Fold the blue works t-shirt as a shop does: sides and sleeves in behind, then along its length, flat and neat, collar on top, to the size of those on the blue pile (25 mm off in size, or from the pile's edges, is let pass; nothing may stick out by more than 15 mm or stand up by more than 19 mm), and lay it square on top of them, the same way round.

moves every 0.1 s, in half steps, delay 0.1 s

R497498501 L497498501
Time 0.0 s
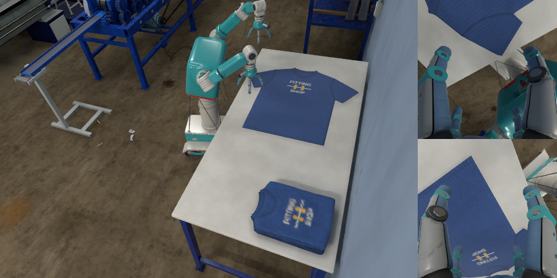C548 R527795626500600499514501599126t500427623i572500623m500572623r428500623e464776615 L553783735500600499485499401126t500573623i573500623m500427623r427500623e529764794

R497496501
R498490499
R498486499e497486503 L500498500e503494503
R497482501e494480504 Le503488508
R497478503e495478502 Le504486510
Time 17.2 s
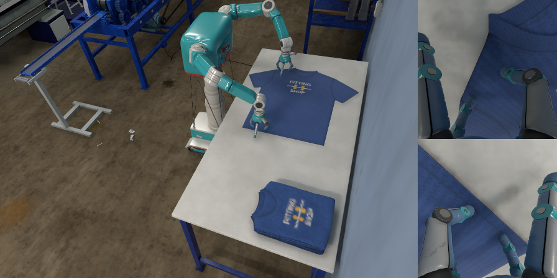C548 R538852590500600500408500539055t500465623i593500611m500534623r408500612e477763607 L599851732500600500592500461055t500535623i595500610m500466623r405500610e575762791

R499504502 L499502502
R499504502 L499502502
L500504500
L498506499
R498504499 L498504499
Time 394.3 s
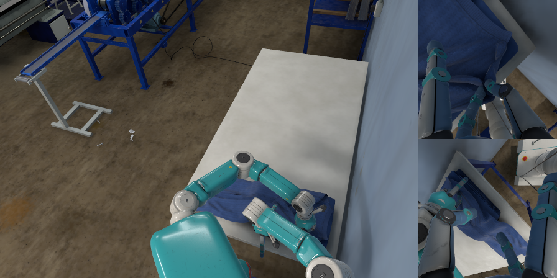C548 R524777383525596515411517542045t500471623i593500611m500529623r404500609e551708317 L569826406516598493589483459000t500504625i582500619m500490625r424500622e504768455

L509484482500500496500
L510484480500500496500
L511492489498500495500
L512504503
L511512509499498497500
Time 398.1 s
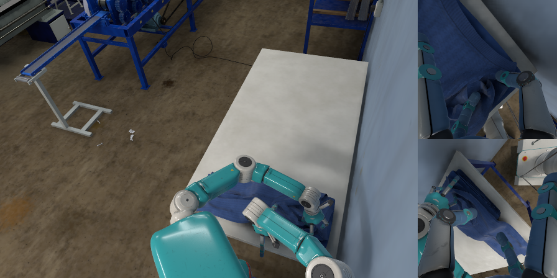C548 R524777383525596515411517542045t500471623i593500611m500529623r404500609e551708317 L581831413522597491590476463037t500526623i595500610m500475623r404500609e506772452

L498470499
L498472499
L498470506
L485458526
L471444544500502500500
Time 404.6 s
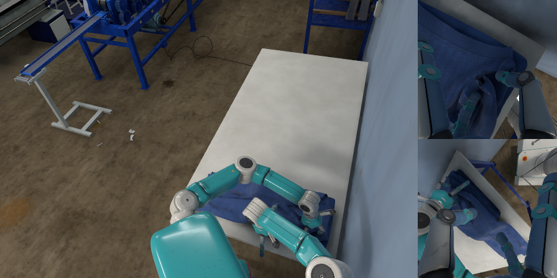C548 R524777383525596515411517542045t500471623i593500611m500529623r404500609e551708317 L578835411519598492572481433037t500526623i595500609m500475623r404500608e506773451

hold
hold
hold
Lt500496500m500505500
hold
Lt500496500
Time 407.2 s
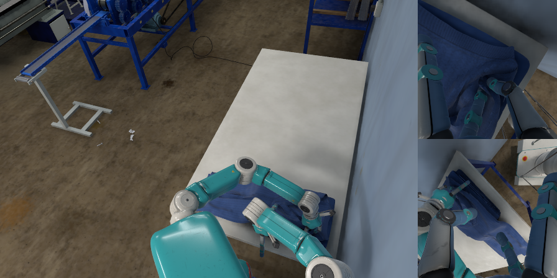C548 R524777383525596515411517542045t500471623i593500611m500529623r404500609e551708317 L578837411519598492572481433001t500508625i591500613m500494628r408500612e506773451

L497494497t500484491i496500503m500525487r505500504
L497486492t500482490i494500504m500525486r505500504
L496478490
L494476489500498500500i497500502m500525486
L494476489i498500501
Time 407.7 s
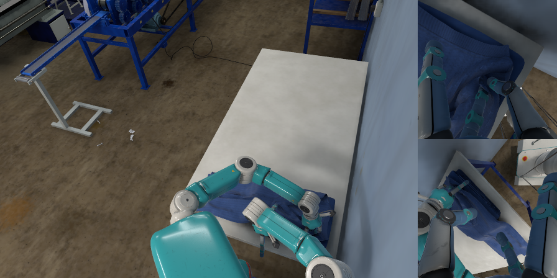C548 R524777383525596515411517542045t500471623i593500611m500529623r404500609e551708317 L578834410519598492572481433000t500509625i582500619m500495627r414500617e506772451

L494476489498498499500
L494476489i499500500
L494478489500498500500i499500500
L493480486500498500500i498500501
L488486482500496500500i496500502
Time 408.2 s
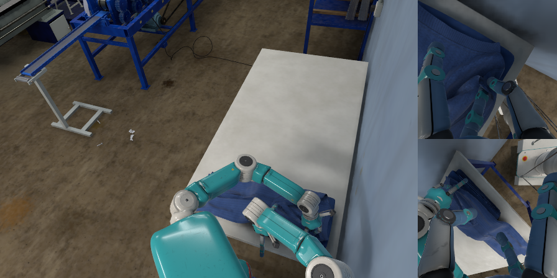C548 R524777383525596515411517542045t500471623i593500611m500529623r404500609e551708317 L576829407519598492573480435000t500509626i580500620m500495627r415500617e507770452

L487492479500496500500
L486496477497496501500
L486496475497496501500i498500501
L486498477500496500500
L486496477500496500500
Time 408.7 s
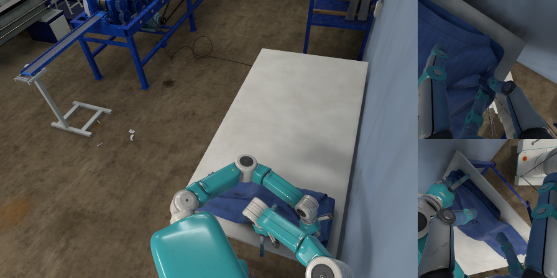C548 R524777383525596515411517542045t500471623i593500611m500529623r404500609e551708317 L573828401519598491576480438000t500509626i577500622m500495627r415500617e507769451

L486496477500494500500
L486498477500494500500
L487504479497496501500
L488508482497496501500
L488510482498494499500
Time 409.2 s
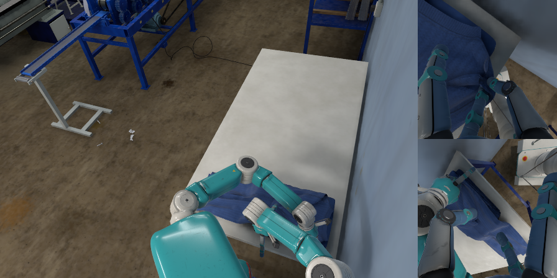C548 R524777383525596515411517542045t500471623i593500611m500529623r404500609e551708317 L570829395519598491579479442000t500509626i576500622m500495627r415500617e508770450

L488510482500494500500
L488510482499494502500
L489508485499494502500
L493502491
hold
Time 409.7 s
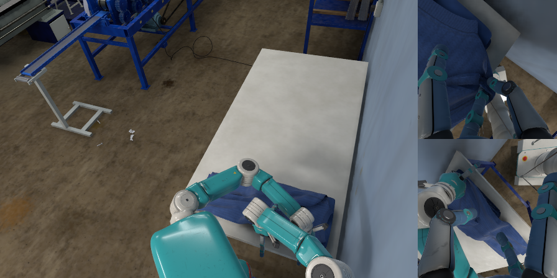C548 R524777383525596515411517542045t500471623i593500611m500529623r404500609e551708317 L567832391519598492582480446000t500509626i576500622m500495627r415500617e509773448

hold
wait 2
L507492505
L513488512499498497500
L514488514
L514490514
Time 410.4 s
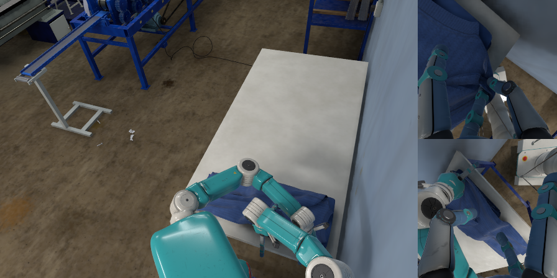C548 R524777383525596515411517542045t500471623i593500611m500529623r404500609e551708317 L568831392520598492582479447000t500509626i576500622m500495627r415500617e509772448

L512494513
L509500515
L508504516
L509504515
L507504514
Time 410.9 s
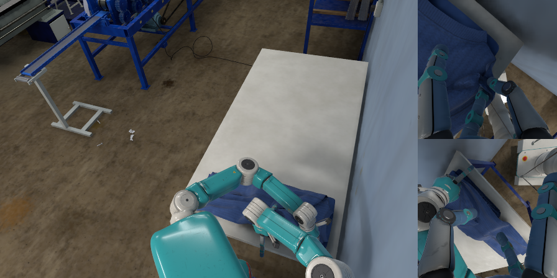C548 R524777383525596515411517542045t500471623i593500611m500529623r404500609e551708317 L572832396520598492582479447000t500509626i576500622m500495627r415500617e508772449

L509504515
L509502515
L508502512
L505500509
hold
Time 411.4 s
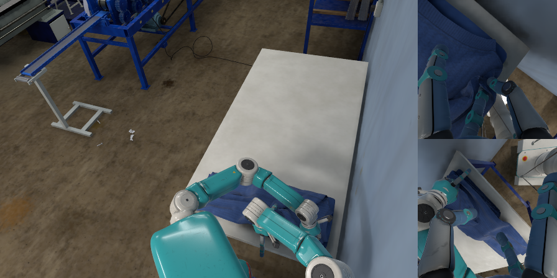C548 R524777383525596515411517542045t500471623i593500611m500529623r404500609e551708317 L574833400520598492582479447000t500509626i576500622m500495627r415500617e508773449

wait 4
L500498500t500485491i502500499m500522488
Lt500498495i509500495m500506495r495500496
L500498500t500511498i513500493m500487497
L499498502t500516498i516500489m500478497r490500492
L501500503t500517499i513500490m500477495
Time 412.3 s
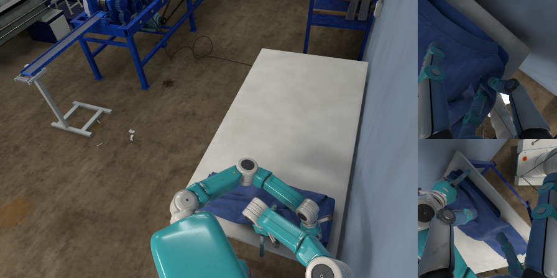C548 R524777383525596515411517542045t500471623i593500611m500529623r404500609e551708317 L575834401520598492582479447004t500511623i583500618m500494626r412500615e508773449

L501498503t500509500i508500494m500486498r494500495
L499486502t500502500i504500496
L499474502500498500500m500499501
L499470502i501500499
L499470502501498503500
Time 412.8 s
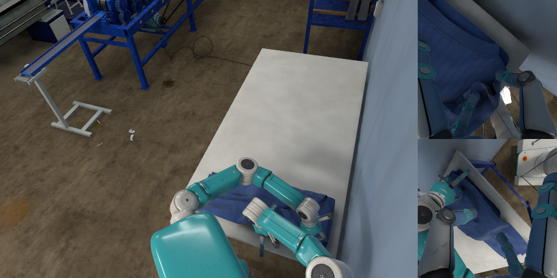C548 R524777383525596515411517542045t500471623i593500611m500529623r404500609e551708317 L575832402520598492582479448038t500526623i595500609m500474623r404500609e508772450

L498470504501498503500
L499470502500498500500
L497470501500498500500
L495468507500498500500
L486458529498496499500
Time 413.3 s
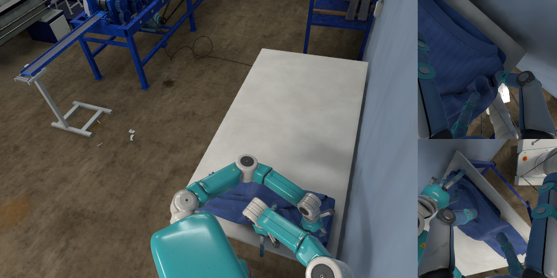C548 R524777383525596515411517542045t500471623i593500611m500529623r404500609e551708317 L575825403519598492584480449037t500525623i596500608m500475623r404500609e508768450

L476450553498494499500
L470446563498494499500
L469444565498496499500
L470444563498496499500
L472444564498494499500
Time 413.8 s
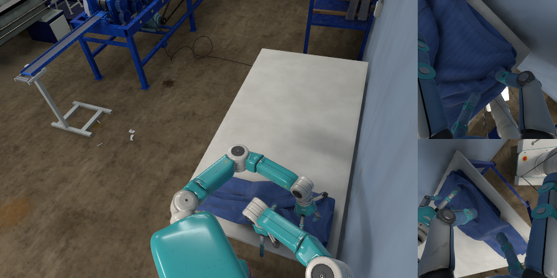C548 R524777383525596515411517542045t500471623i593500611m500529623r404500609e551708317 L570812416520598492586478453037t500525623i596500608m500475623r404500609e499761461

L471444566498494499500
L469444565498494499500
L470444563
L472448558500496500500
L483466536
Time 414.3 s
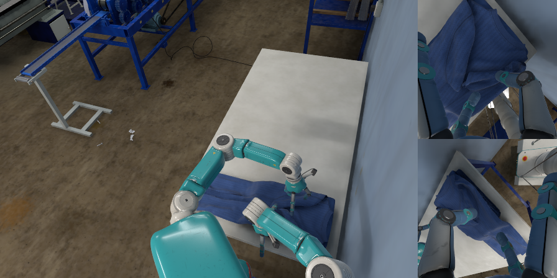C548 R524777383525596515411517542045t500471623i593500611m500529623r404500609e551708317 L562798434522597491588476458037t500525623i596500608m500475623r404500609e486754471

hold
hold
hold
L495512496498488504500
L492526493498476506500
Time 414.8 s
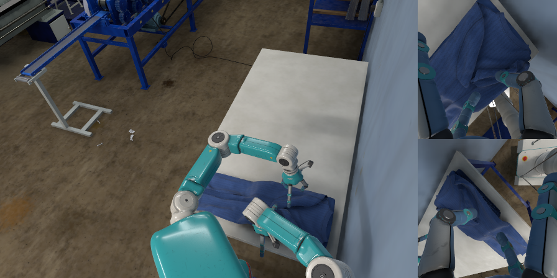C548 R525777383525596515411517542045t500471623i593500611m500529623r404500609e551708317 L560794439522597491588476459037t500525623i596500608m500475623r404500609e483752472

L493534491499472508500
L493534491499472508500
L492532493499472508500
L492532493499472508500
L492534493499472508500
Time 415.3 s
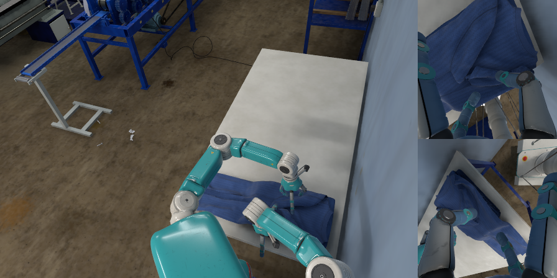C548 R524777383525596515411517542045t500471623i593500611m500529623r404500609e551708317 L558803437517598494597482483037t500525623i596500608m500475623r404500609e485756472

L492532493499472508500
L492532493499472508500
L493534491499472508500
L493532491499472508500
L494530493499474508500
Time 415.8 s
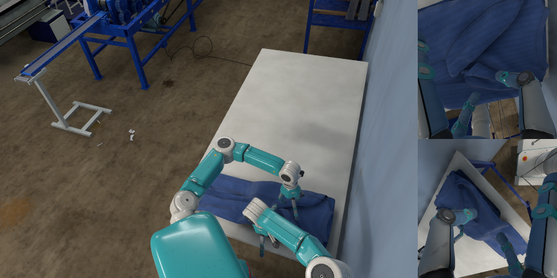C548 R524777383525596515411517542045t500471623i593500611m500529623r404500609e551708317 L556814435510599497599490510037t500525623i596500608m500475623r404500609e487760470

L495518496500484506500
hold
hold
hold
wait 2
L498500499
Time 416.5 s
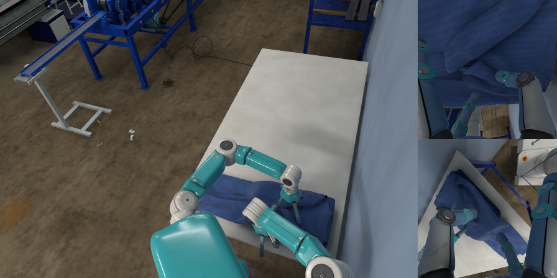C548 R524777383525596515411517542045t500471623i593500611m500529623r404500609e551708317 L555818434506600497597495522037t500525623i596500608m500475623r404500609e489762469

L498506499
L497508501e500498500
L497508501
L498506499
L498508499
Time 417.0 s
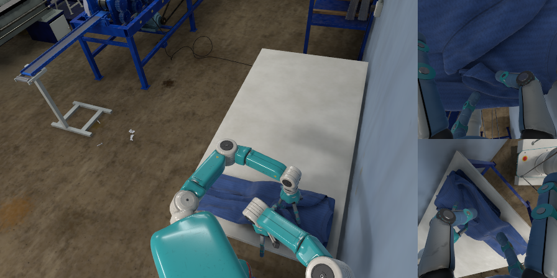C548 R524777383525596515411517542045t500471623i593500611m500529623r404500609e551708317 L555821434506600497597495522037t500525623i596500608m500475623r404500609e488762469

L497508501499500497500
L497508501
L498506499
L498508499
L498508499
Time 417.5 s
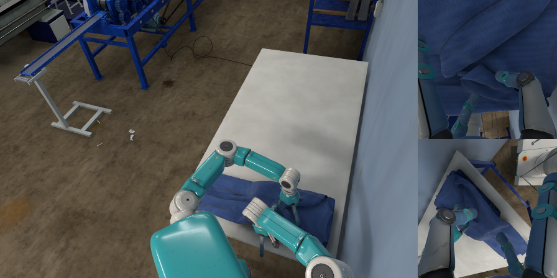C548 R524777383525596515411517542045t500471623i593500611m500529623r404500609e551708317 L555824434507600497597494522037t500525623i596500608m500475623r404500609e488764469

L497508501
L497506501
L498506499
L498508499
L497508501
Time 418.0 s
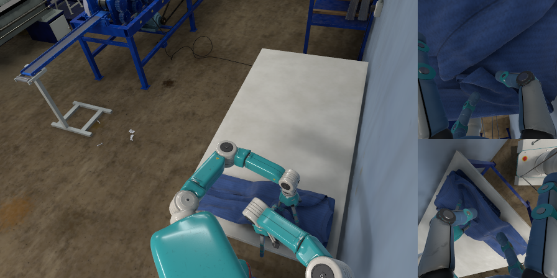C548 R524777383525596515411517542045t500471623i593500611m500529623r404500609e551708317 L555827435507600497597494522037t500525623i596500608m500475623r404500609e488766469

L497508501500502500500
L498508499
L498508499
L498508499
L500506500
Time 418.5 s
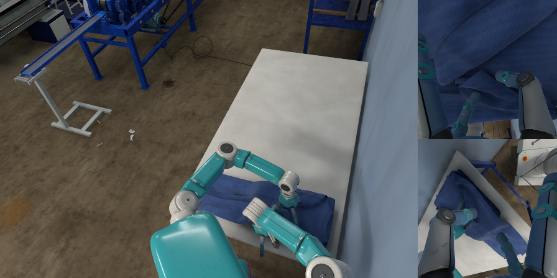C548 R524777383525596515411517542045t500471623i593500611m500529623r404500609e551708317 L555830435507600497598494521037t500525623i596500608m500475623r404500609e487767469

L500506500
L498506499
L498508499
L498508499
L498508499
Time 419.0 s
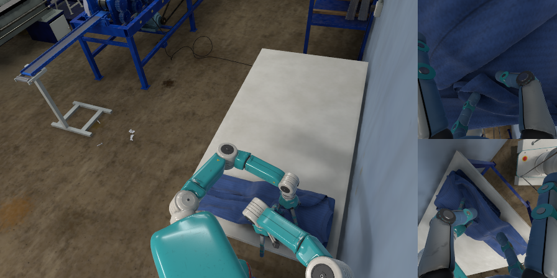C548 R524777383525596515411517542045t500471623i593500611m500529623r404500609e551708317 L555833435507600497598494521037t500525623i596500608m500475623r404500609e488769469

L498508499
L498506499
L500506500
L500506500
L498502499
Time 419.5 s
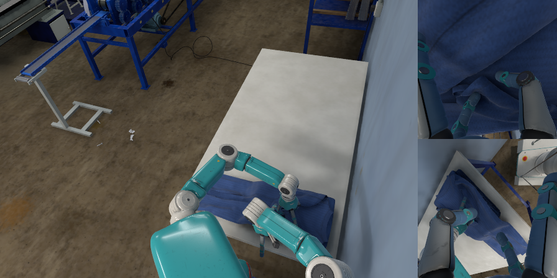C548 R524777383525596515411517542045t500471623i593500611m500529623r404500609e551708317 L555836435507600497598494521037t500525623i596500608m500475623r404500609e488770468

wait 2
Lt500499500m500502500
Lt500496500m500505500
Lt500496500
Lt500496500m500505500
Lt500496500m500505500
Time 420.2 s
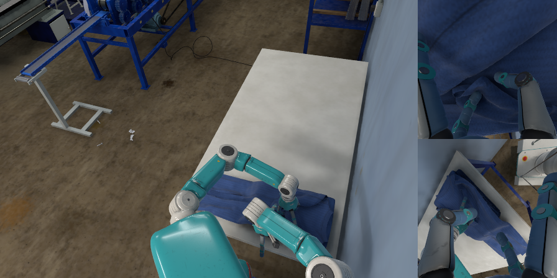C548 R524777383525596515411517542045t500471623i593500611m500529623r404500609e551708317 L555837435507600497598494521031t500522623i596500608m500478623r404500609e488771468

Lt500496500m500505500
Lt500496500m500505500
Lt500496500m500505500
Lt500496500m500505500
Lt500496500m500506500
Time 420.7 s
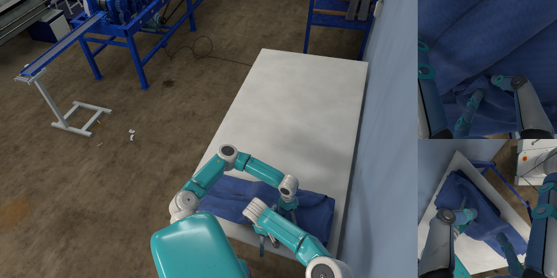C548 R524777383525596515411517542045t500471623i593500611m500529623r404500609e551708317 L555837435507600497598494521018t500516623i596500608m500485623r404500609e488771468

Lt500496500m500506499
Lt500496500m500506499
Lt500496500m500506499
Lt500495500m500505500
Lt500495500m500505500
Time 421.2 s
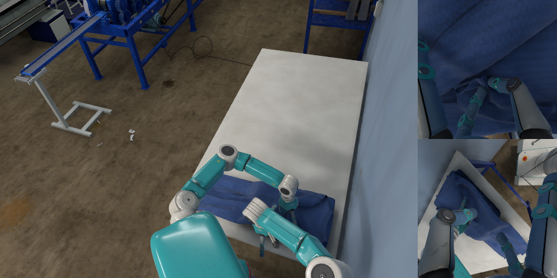C548 R524777383525596515411517542045t500471623i593500611m500529623r404500609e551708317 L555837435507600497598494521005t500510623i596500608m500492623r404500609e488771468

Lt500495500m500506502
Lt500494500m500508501
Lt500493499
hold
Lt500492496i499500501m500512495r501500501
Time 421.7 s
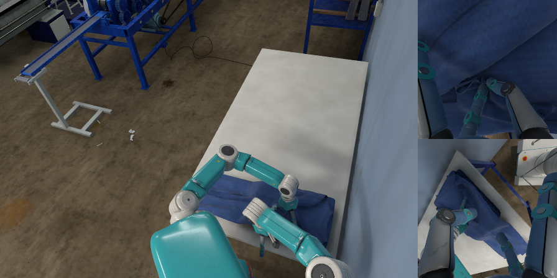C548 R524777383525596515411517542045t500471623i593500611m500529623r404500609e551708317 L555837435507600497598494521000t500507626i596500608m500494628r404500609e488771468

Lt500488493i496500503m500518491r503500503
L499490502t500484490i495500504m500524487r505500504
L500478504500502500500t500482489i495500504m500526485r506500505
L500470506500504500500i495500504r505500504
L499470508500504500500i495500504r505500504
L499470508500504500500i494500504r505500504
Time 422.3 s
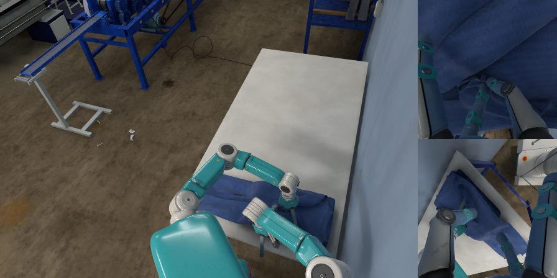C548 R524777383525596515411517542045t500471623i593500611m500529623r404500609e551708317 L555833436507600497598494520000t500508626i591500613m500496627r410500613e487769469

L501470507502504501500i494500504r505500503
L500470504502504501500i494500504r503500502
L498472499500504500500i494500503
L496474498500506500500i494500503r503500502
L496474498i494500503
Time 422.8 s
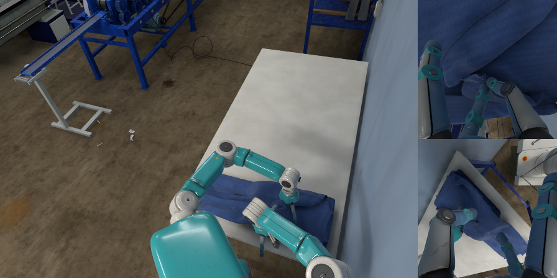C548 R524777383525596515411517542045t500471623i593500611m500529623r404500609e551708317 L555826437506600497599494516000t500508626i582500618m500496627r415500617e487765470

L496474498501504498500i495500502r502500501
L496474498501506498500
L496474498i498500501
L496474498500504500500r502500501
L498480499
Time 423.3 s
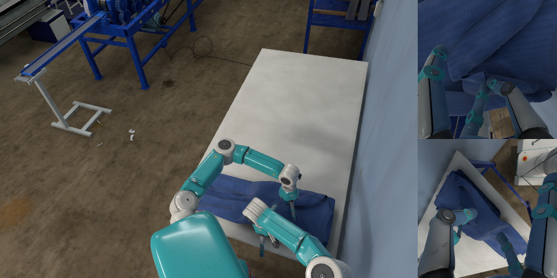C548 R524777383525596515411517542045t500471623i593500611m500529623r404500609e551708317 L555820437507600497599493511000t500508626i575500621m500496627r418500619e486762470

hold
Lr502500501
hold
Lr502500501
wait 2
Lr501500500
hold
Lr501500500
Lr502500501
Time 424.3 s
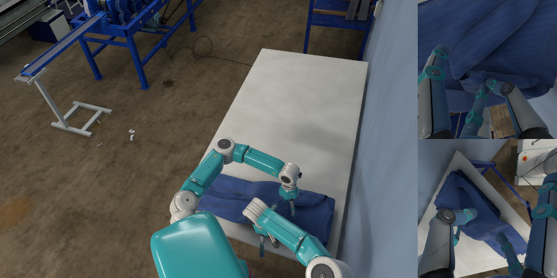C548 R524777383525596515411517542045t500471623i593500611m500529623r404500609e551708317 L554818437507600497599494510000t500507625i575500622m500495627r424500622e486761470

hold
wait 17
L493496491500502500500
L487496484
L485496483502502501500
L485496483502504501500
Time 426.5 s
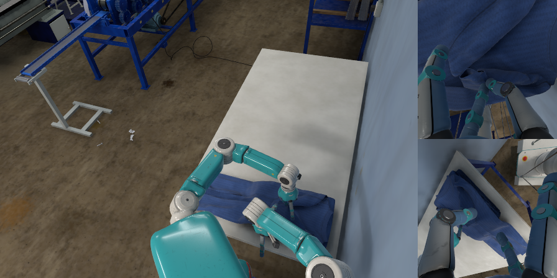C548 R524777383525596515411517542045t500471623i593500611m500529623r404500609e551708317 L553818435507600497599494509000t500506625i575500622m500495627r424500622e486761471

L485496483500504500500
L485496483
L485496483500502500500
L485496483500504500500
L485502485
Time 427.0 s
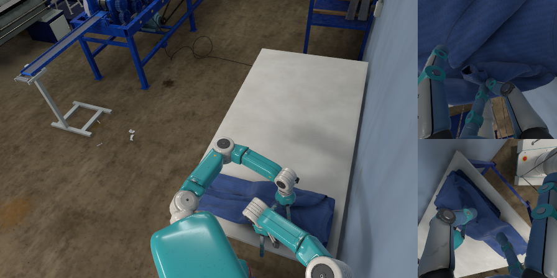C548 R524777383525596515411517542045t500471623i593500611m500529623r404500609e551708317 L549818430506600497600494506000t500506625i575500622m500495627r424500622e486761471

L483508484500502500500
L483510484
L483510484500502500500
L483512484500504500500
L483512484
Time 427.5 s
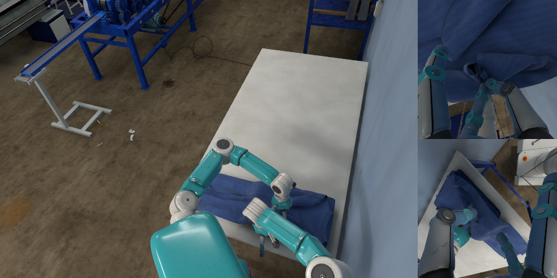C548 R524777383525596515411517542045t500471623i593500611m500529623r404500609e551708317 L545821426506600497600494504000t500506625i575500622m500495627r424500622e485763471

L483510484500502500500
L483510484500502500500
L483512484500502500500
L485512485500504500500
L484512487
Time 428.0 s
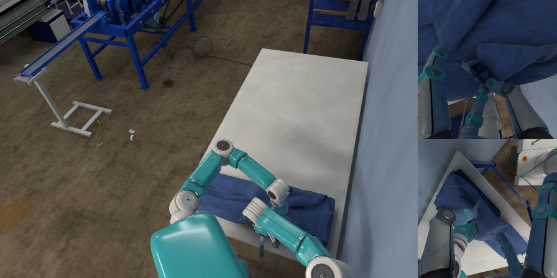C548 R524777383525596515411517542045t500471623i593500611m500529623r404500609e551708317 L541825422506600497600494502000t500506625i575500622m500495627r424500622e484765471

L484514487500502500500
L486514488500502500500
L486512486500504500500
L490504492
hold
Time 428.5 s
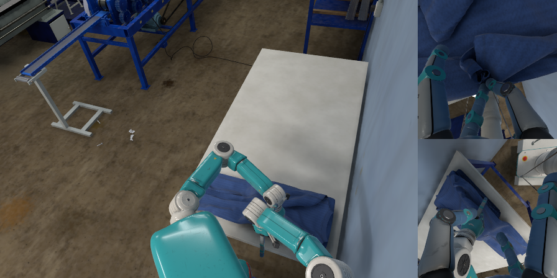C548 R524777383525596515411517542045t500471623i593500611m500529623r404500609e551708317 L537830419506600497600494499000t500506625i575500622m500495627r424500622e484768471

L498496499
hold
Lt500484491m500526486
L498498499t500493494i505500498m500515491r495500497
Lt500508498i512500494m500495497r488500493
L496498498t500518498i517500489m500479497r485500491
L496498498t500520500i514500490m500477496r486500490
L496498498t500514500i510500492r489500492
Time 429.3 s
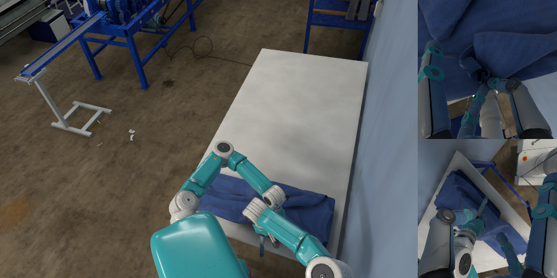C548 R524777383525596515411517542045t500471623i593500611m500529623r404500609e551708317 L537830419506600497600494499008t500513623i586500617m500492625r415500617e483768471

L496498498i506500495m500490499
L496498498t500501500m500497500
L496496498
L496488498
L496478498501502498500
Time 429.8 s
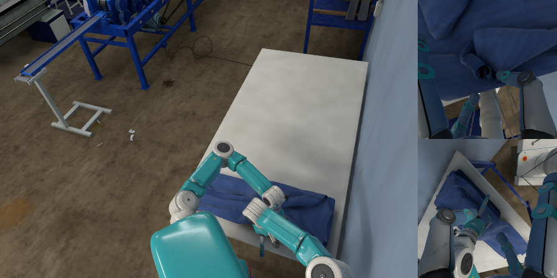C548 R524777383525596515411517542045t500471623i593500611m500529623r404500609e551708317 L536830418506600497600494499040t500527623i596500609m500473623r404500608e483768471

L496474498
L496474498500502500500
L496474498500502500500
L494474498500502500500
L496474498500502500500e502480501
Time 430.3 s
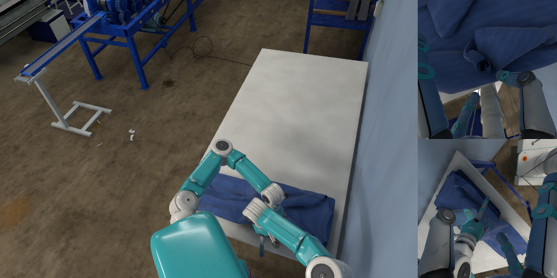C548 R524777383525596515411517542045t500471623i593500611m500529623r404500609e551708317 L536825418507600497600493497040t500527623i596500608m500474623r404500608e483765472

L500472500500504500500
L517460516502508496500
L535448530500514494500
L543444537499516493500
L545444538499516493500
